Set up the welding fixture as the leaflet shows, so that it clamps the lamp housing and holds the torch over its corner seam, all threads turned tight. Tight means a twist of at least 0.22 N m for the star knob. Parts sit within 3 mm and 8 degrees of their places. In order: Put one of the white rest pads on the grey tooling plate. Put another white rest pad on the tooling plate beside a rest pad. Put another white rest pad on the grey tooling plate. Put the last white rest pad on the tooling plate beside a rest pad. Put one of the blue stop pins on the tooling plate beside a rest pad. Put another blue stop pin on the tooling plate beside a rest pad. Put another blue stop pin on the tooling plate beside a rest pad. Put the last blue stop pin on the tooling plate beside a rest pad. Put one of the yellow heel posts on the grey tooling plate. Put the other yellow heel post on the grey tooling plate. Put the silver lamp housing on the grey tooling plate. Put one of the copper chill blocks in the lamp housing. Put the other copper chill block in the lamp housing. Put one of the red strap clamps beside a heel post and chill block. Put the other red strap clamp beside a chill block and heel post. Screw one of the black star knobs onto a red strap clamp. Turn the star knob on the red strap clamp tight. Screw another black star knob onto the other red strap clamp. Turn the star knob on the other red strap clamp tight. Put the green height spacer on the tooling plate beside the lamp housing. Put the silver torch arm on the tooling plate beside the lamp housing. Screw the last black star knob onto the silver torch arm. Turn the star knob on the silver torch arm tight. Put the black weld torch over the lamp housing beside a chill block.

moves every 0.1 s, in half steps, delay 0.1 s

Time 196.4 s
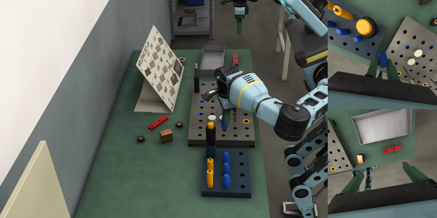C535 R583730744499600500511500599110e647702779 L546746580499600499490501600024e586701516

L498486602500508500500
L497490604502506501500
L497494604502506501500
L498496602500508500500
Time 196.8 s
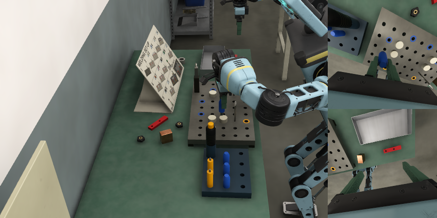C535 R583730744499600500511500599110e647702779 L546744603499600500496500600024e574698533

L498498602500508500500e463486588
L497502604502506501500e469488589
L498504602502506501500e474498589
L498506602500506500500e479502591
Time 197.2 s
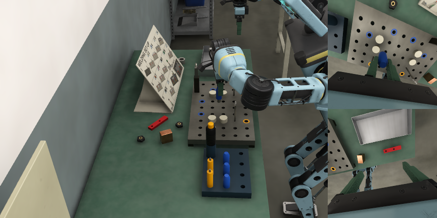C535 R583730744499600500511500599110e647702779 L546744626499600500501500600024e567697553

L496508601500508500500e485498598
L496510601501508503500
L499516600502506501500
L499518600502506501500
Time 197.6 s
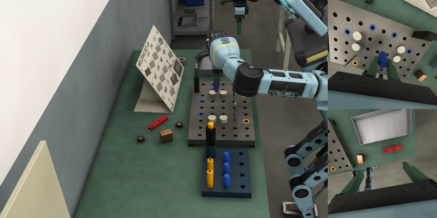C535 R583730744499600500511500599110e647701779 L546747649499600500507500600024e564697575

L497524600500506500500
L497532595499506502500e516516597
L496542582501506503500e517520584
L497552565502506501500e516530566
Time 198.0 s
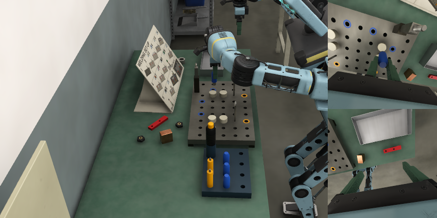C535 R583731744499600500511500599110e647702779 L546753670499600500511501599024e567702597

L497552536e511530535
L498544510e501522512
L498524499
hold
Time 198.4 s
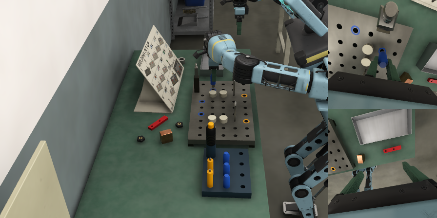C535 R583730744499600500511500599110e647702779 L546763677499600500513500599024e569706602

hold
hold
L501500498499500502500
L502500496
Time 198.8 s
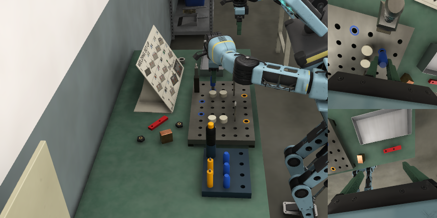C535 R583730744499600500511500599110e647702779 L546764677499600500513500599024e568707602

L502502496
L501506498
L500510500
L500508500
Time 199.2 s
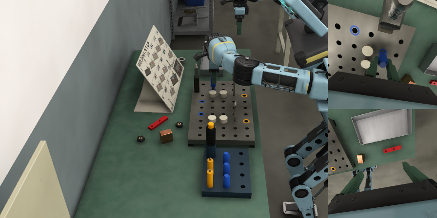C535 R583730744499600500511500599110e647702779 L546765676498600500513500599024e568707601

L500508500
L500508500
L500510500
L500508500
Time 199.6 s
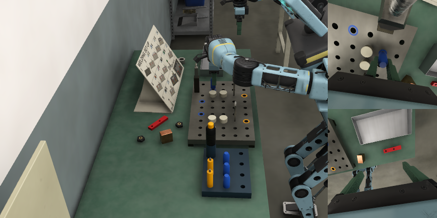C535 R583730744499600500511500599110e647702779 L546767677499600500513500599024e568709601

L500508500
L500508500
L500508500
L500508500
